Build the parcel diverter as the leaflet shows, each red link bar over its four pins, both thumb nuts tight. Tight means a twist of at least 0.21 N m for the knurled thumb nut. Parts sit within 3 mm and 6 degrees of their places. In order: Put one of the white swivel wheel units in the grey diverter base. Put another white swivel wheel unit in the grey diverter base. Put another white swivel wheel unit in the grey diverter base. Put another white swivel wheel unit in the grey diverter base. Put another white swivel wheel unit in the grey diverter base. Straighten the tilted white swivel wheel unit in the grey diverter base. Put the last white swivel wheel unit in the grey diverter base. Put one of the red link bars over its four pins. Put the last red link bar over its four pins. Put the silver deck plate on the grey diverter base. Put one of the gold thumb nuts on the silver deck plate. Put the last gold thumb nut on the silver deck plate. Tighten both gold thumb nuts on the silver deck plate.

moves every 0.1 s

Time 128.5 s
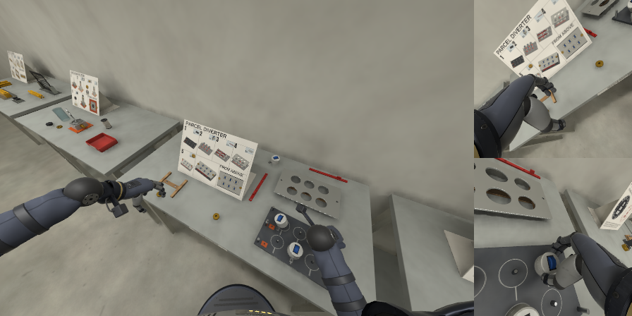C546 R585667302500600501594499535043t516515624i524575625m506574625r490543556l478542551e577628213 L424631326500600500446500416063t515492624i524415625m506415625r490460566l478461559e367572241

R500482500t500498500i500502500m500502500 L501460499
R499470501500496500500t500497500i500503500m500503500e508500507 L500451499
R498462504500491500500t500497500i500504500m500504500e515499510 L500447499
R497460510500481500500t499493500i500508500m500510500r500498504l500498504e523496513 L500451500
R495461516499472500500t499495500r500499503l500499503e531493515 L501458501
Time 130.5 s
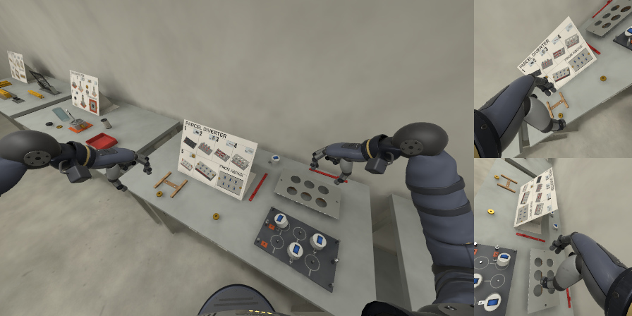C546 R575597331500600500442500581061t515508624i524585625m506585625r490540566l478539559e621601261 L425597326500600500446500416063t515492624i524415625m506415625r490460566l478461559e365562242

hold
R500500500500500500500
hold
B500500501
B500500510
B500500527
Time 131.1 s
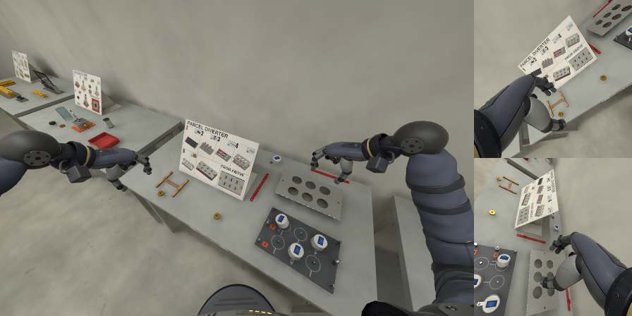C546 R574597331500600500441500581061t515508624i524585625m506585625r490540566l478539559e621600261 L425597326500600500446500416063t515492624i524415625m506415625r490460566l478461559e365562244

R498500500 L498500499 B500500545
B500500556
R497499500 B500500559
B500500553
B500500541
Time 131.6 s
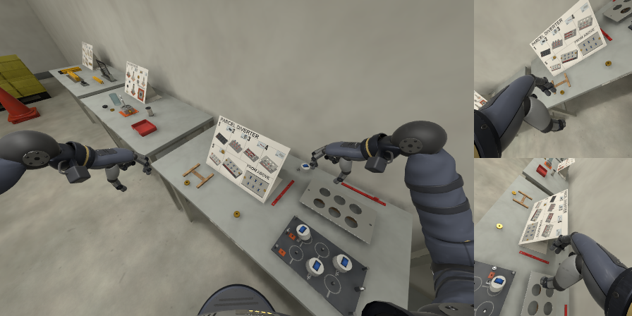C546 R574596331500600500441500581061t515508624i524585625m506585625r490540566l478539559e622600260 L424597326500600500446500416063t515492624i524415625m506415625r490460566l478461559e366561244

B500500524
B503500508
R503500499 L502499501 B515500500
B531500498
B543500499
